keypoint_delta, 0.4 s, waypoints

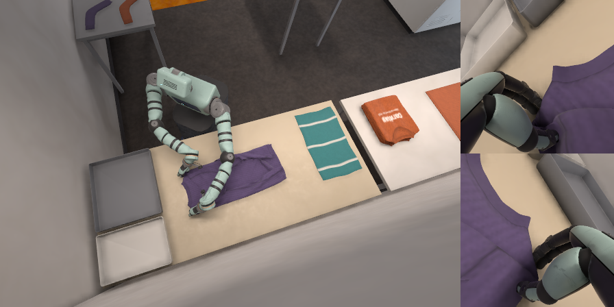R -260 1416 372, 3 100 2, -80 3 -61, 28, tips 13 20 104, 18 60 105, 4 61 105. L -174 1414 132, 6 100 3, 89 -7 46, 32, tips 13 -17 104, 18 -62 105, 3 -63 105. Base. Camera 1430, 2 94 34, 100 -3 0

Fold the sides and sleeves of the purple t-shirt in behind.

R501502500490500493508499507t500508499i500493499m500496499 L501503500482501490517498509t501485497i500510498m500506499 B500500500
